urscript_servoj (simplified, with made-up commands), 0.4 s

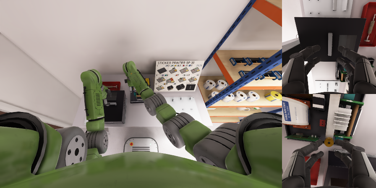R joints -30 34 20 42 140 118 -23, 566 79 115, 0 0 -100, -98 -22 0, 32, tips 18 -24 147, 18 24 147, -18 24 146, -18 -23 146. L joints 10 -39 83 71 115 153 -74, 409 253 202, 0 0 -100, 100 0 0, 46, tips 18 31 147, 18 -31 147, -18 -31 146, -18 31 147. Torso joints 848. Base. Head 0 60. Camera 100 2 827, 50 0 -87, 0 -100 0
right: servoj([-0.5162, 0.5855, 0.3484, 0.7387, 2.4522, 2.0559, -0.3961])
right: rq_move(191)
right: set_thumb([0.018, -0.024, 0.147])
right: set_index([0.018, 0.024, 0.147])
right: set_middle([-0.018, 0.024, 0.146])
right: set_ring([-0.018, -0.023, 0.146])
left: servoj([0.1659, -0.6776, 1.4542, 1.2310, 2.0152, 2.6741, -1.2879])
left: rq_move(162)
left: set_thumb([0.018, 0.031, 0.147])
left: set_index([0.018, -0.031, 0.147])
left: set_middle([-0.018, -0.031, 0.146])
left: set_ring([-0.018, 0.031, 0.147])
set_torso([0.848])
set_base([0.000, 0.000, 0.0000])
set_head([0.0016, 1.0478])

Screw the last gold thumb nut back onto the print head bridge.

right: servoj([-0.5170, 0.5441, 0.4024, 0.7297, 2.4453, 2.0663, -0.7293])
right: rq_move(190)
right: set_middle([-0.018, 0.023, 0.146])
left: rq_move(161)
left: set_thumb([0.018, 0.030, 0.147])
left: set_index([0.018, -0.031, 0.146])
left: set_middle([-0.018, -0.032, 0.146])
left: set_ring([-0.018, 0.032, 0.147])
set_base([0.000, 0.000, 0.0001])
